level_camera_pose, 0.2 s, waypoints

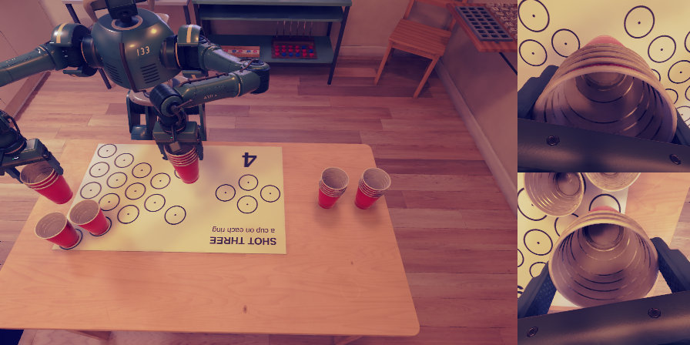R -643 716 505, 0 100 0, -96 0 -30, 93. L -217 678 549, 0 100 0, -100 0 0, 91. Base. Camera 975, 1 81 58, 100 -1 0
R339679376500600500404500470093 L446669387500600500400500500091 B500500500

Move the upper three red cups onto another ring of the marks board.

R338687377500600500406500467091 L446669387500600500400500500088
